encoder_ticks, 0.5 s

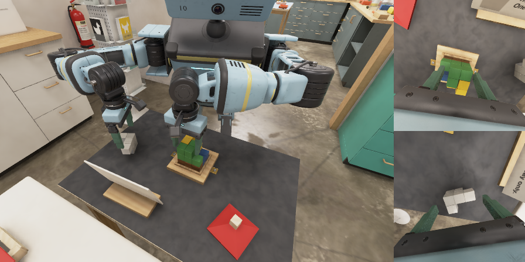R joints 120 63 -78 125 94 -98 -34, 427 -281 91, 0 0 -100, 99 11 0, 105. L joints 133 4 -91 87 -81 91 64, 477 -57 110, 0 0 -100, -33 -94 0, 67. Torso joints 304. Base. Camera 864 13 523, -75 -7 -66, -12 99 2
3415,2763,1163,3469,3116,927,1663,105,3561,2091,1017,3037,1128,3079,2773,67,304,0,0,2048

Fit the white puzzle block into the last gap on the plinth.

3369,2767,1144,3475,3066,964,1660,95,3593,2154,1050,2878,1139,3157,2460,47,304,0,0,2048
